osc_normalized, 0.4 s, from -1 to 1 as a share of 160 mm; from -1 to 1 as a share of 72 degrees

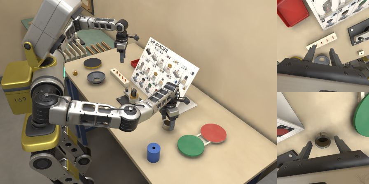R 569 -103 34, 0 0 -100, 14 -99 0, 75. L 425 358 161, 0 0 -100, -34 -94 0, 46. Base. Camera 220 -947 934, 18 77 -62, 97 -22 0

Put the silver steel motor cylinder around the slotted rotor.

[-0.001, -0.001, -0.054, 0.000, 0.004, 0.001, -0.36, 0.000, 0.000, 0.000, 0.000, 0.000, 0.000, 0.16, 0.000, 0.000, 0.000]
